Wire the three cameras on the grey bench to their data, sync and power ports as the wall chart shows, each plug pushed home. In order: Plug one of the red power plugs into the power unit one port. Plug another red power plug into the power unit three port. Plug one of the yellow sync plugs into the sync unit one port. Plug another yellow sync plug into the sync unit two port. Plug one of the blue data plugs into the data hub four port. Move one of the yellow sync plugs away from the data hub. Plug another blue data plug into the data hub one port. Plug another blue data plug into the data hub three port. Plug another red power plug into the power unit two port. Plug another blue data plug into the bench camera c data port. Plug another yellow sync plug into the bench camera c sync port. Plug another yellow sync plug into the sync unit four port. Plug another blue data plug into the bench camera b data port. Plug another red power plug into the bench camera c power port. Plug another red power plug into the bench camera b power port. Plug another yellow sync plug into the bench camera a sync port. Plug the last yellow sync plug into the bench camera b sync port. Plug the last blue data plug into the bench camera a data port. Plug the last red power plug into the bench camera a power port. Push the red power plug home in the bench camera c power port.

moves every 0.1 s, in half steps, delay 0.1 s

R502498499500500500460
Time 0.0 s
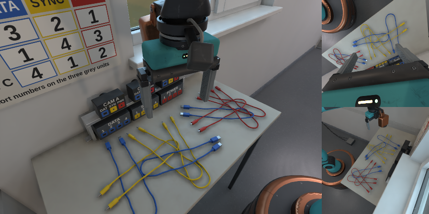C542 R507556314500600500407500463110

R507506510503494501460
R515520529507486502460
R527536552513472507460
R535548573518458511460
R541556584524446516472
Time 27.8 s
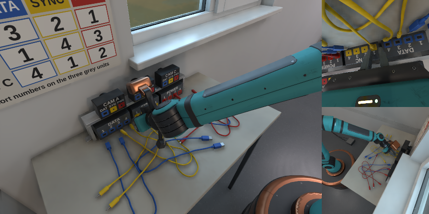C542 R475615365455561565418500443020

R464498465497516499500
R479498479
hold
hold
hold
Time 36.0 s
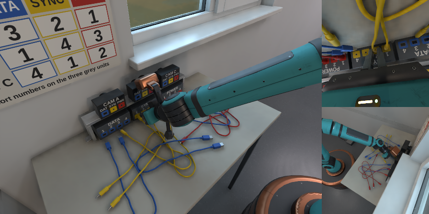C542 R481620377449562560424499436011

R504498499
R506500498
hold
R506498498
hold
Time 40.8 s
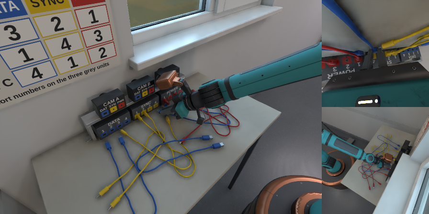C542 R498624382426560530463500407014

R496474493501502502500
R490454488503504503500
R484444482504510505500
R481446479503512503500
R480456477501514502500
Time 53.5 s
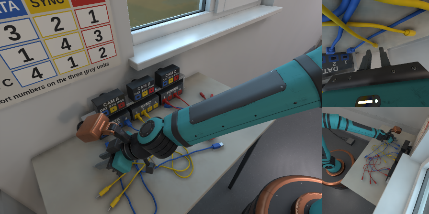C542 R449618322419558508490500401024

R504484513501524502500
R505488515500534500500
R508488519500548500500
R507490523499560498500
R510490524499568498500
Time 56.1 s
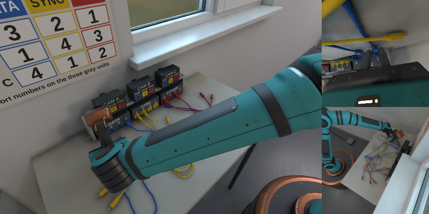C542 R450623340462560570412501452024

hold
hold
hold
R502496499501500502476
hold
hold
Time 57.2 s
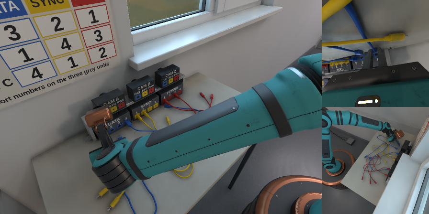C542 R450621340460560569414500449014

R506442505501466502500
R509436510499472503500
R509444510
R509458508
R505478503500496500500
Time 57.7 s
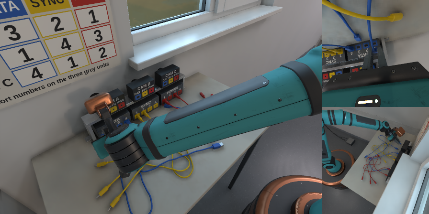C542 R452611341449560561423499437014

hold
hold
hold
R502496499
hold
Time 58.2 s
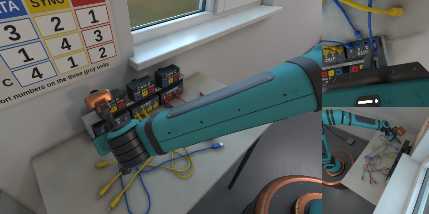C542 R452610342449560561423500436014

R501506502
R501526504
R499544509
R496554514
R494550514
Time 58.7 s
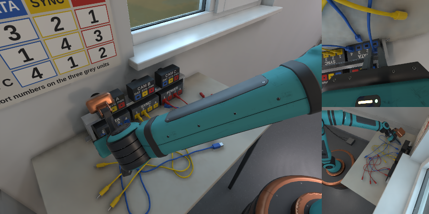C542 R451615343449560561423500436014

R492540515
R493524511
R496510508
hold
hold
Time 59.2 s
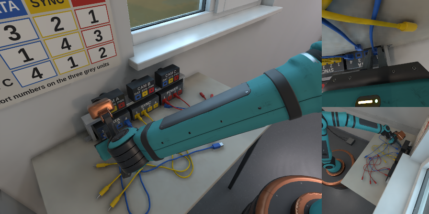C542 R450621345449560561423500436014

hold
hold
R502498499
R501498502
R496498508
R492496513
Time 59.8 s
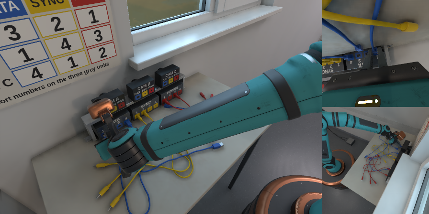C542 R449621345449560561423500436014

R485494519
R482492522
R483492520
hold
R497496503
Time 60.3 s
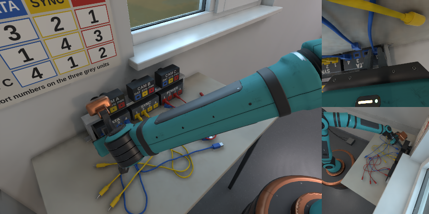C542 R447621348450561561423500436014

R503498497
R503498495
hold
R503498497
R503498497
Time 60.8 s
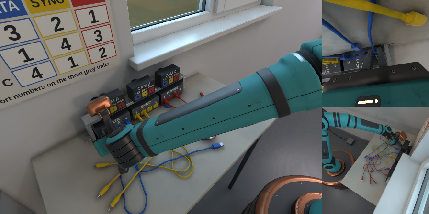C542 R447621348449560561423500436014

hold
hold
hold
R503498497500500500515
R503498497500500500510
hold
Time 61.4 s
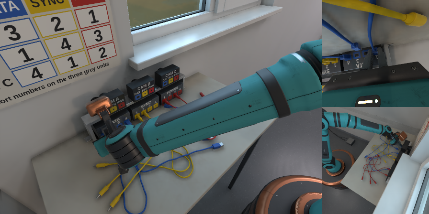C542 R447621348449560561423500436027

hold
R503492497500492500500
R508482491503480501500
R514474485504462505500
R523468478507446508500
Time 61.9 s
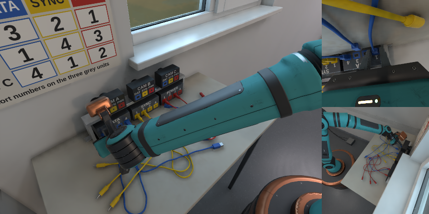C542 R448620347445559559427500432024

R528470475507432510500
R534472475504426507500
R535480477501432502500
R530486482497446497500
R525492486496460495500
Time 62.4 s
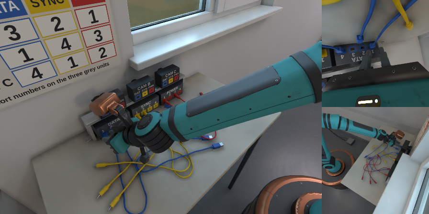C542 R452615343423555533460500408024

R518494490497474497500
R513494496499482498500
R508494498500488500500
hold
hold
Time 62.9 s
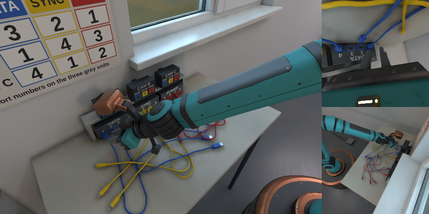C542 R455614342420557520476500403024

hold
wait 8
R504496499500498500500
hold
R508494498500494500500
R511494496499490496500
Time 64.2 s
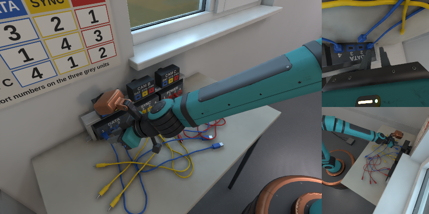C542 R455614342420557519477500403024

R517494495498488494500
R517494495497492490500
R515496495498498488500
R515496493498502486500
R518496497499508484500
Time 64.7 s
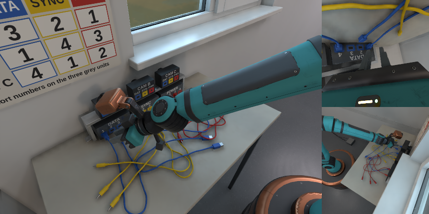C542 R457614341420559513483499401024

R522496497498514480500
R532496501497520476500
R539494503496528474500
R539494505495538478500
R535494506497544484500
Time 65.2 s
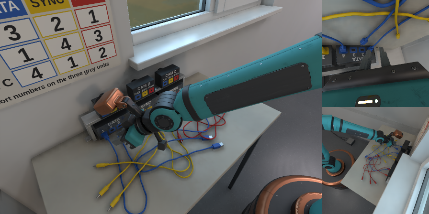C542 R462614340430569518474499403024

R529494506499548490500
R531494505498556494500
R537494503499566496500
R544494501500574500500
R548496500503580501500
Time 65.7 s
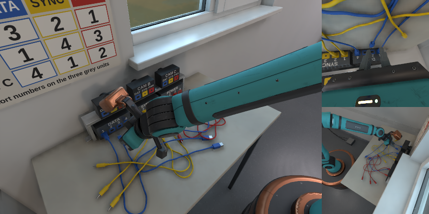C542 R468614341445574538443500418024

R554496500504582501500
R561498500505582503500
R567496500505582503500
R573496498507582502500
R576496495506582500500
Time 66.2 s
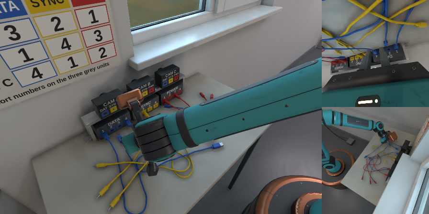C542 R478614341470573562409499458024

R582498493506582498500
R587500492504582499500
R592502492501582497500
R596502491497582499500
R596498493496582499500
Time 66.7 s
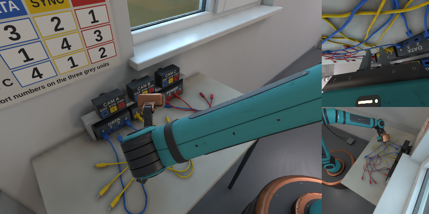C542 R493614340506571571400499509024

R598498491496582499500
R599498488493580498500
R601500487493580498500
R603500489494582500500
R606502490496582499500
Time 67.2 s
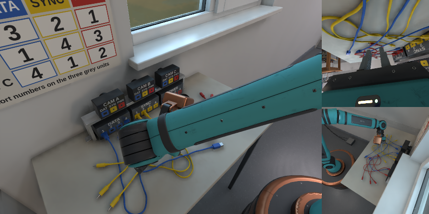C542 R511614339539573557418499558024

R608502489499582496500
R610502489501580491500
R610502489503578489500
R587500490503560489500
R556500493501538491500
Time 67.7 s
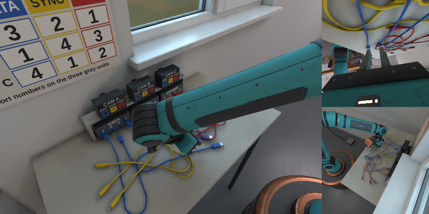C542 R531614337564571530457499590024

R527500494
hold
hold
hold
R523506501502508493500
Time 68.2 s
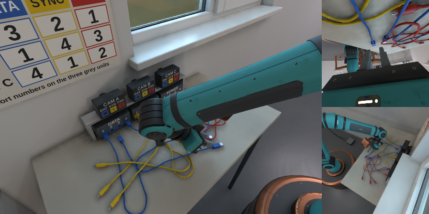C542 R536615337569569523468500595024

R543512503504514486500
R543512503504514486500
hold
hold
R506498498
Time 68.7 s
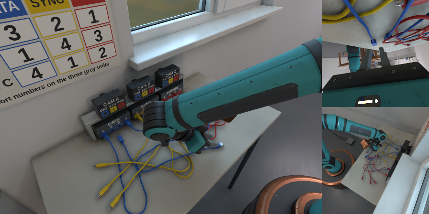C542 R541616337575564520474500597024

hold
hold
R511510501
R520524502
R521534502
R517538501501498502500
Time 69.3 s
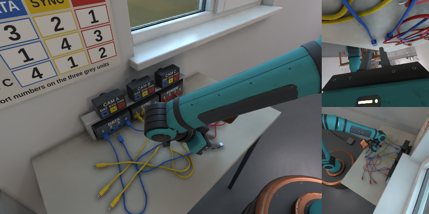C542 R543619337575563519475500597024

R511530501
R506522500
R504512501
R503504501500500500500
R502500499
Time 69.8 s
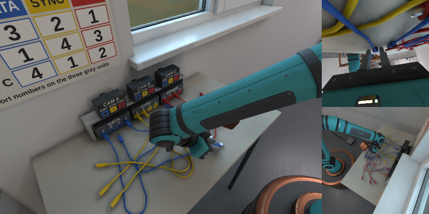C542 R544624338574564520474500597024

hold
hold
R502498499500500500476
hold
hold
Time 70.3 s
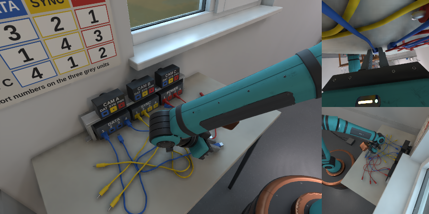C542 R544624338575564520474500597014

hold
R500494500
R490476501500498500500
R475456506500492500500
R450438509500474500500
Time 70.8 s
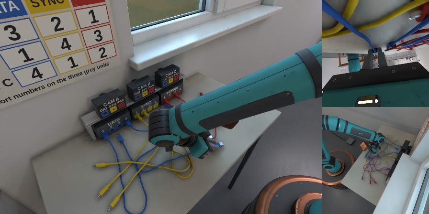C542 R543622338574564521473500596014

R429434514500454500500
R417444515500438500500
R411458517500430500500
R410474520501426502500
R410486520501424502500
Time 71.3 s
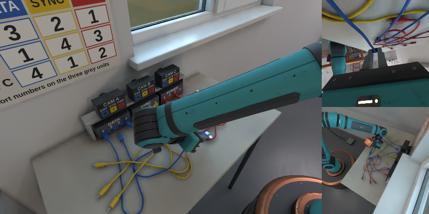C542 R528612341563564545441501581014

R414492519503422501500
R415494516503420501500
R419494515503420501500
R421494514501420502500
R421494514501422502500
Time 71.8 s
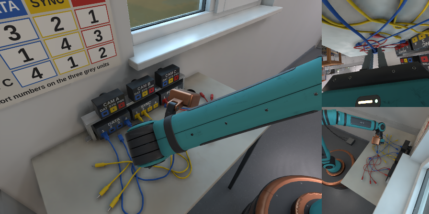C542 R512612345533563570409501542014

R421494514501422502500
R419494515501422502500
R418494513501420502500
R416496514501420502500
R414496512499420503500
